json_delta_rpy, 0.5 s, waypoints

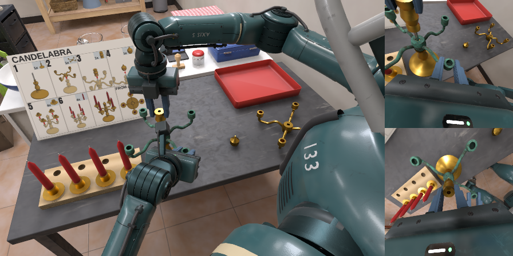R 489 32 231, 0 0 -100, -76 -65 0, 26. L 385 42 162, 38 -72 -57, -88 -47 0, 23. Base. Camera 91 284 635, 52 -48 -71, -70 -72 -3

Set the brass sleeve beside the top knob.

{"right": {"position": {"x": 0.2, "y": -0.2, "z": 13.1}, "rotation": {"roll": -0.1, "pitch": 0.3, "yaw": 0.5}, "grip": 0.00}, "left": {"position": {"x": 0.0, "y": 0.0, "z": -0.3}, "rotation": {"roll": -0.1, "pitch": 0.1, "yaw": 0.1}, "grip": 0.00}, "base": {"forward": -0.3, "left": 0.2, "turn_left": 0.0}}
